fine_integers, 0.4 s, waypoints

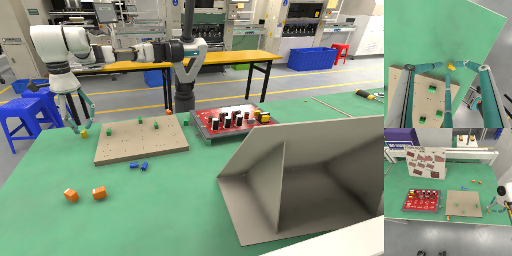R 674 -582 29, -1 -1 -100, -97 23 1, 31, tips 0 -22 199, 19 11 199, -19 11 199. Base. Camera 1366 -376 398, -81 26 -53, 30 95 0
67386,-58183,2928,19424,-24585,3,3121,0,-2189,19923,1930,1105,19924,-1896,1095,19931,0,0,0

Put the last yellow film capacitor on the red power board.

67410,-58248,-94,19427,-24589,3,3137,0,-2256,19927,1885,1035,19917,-1904,1111,19928,15,12,2
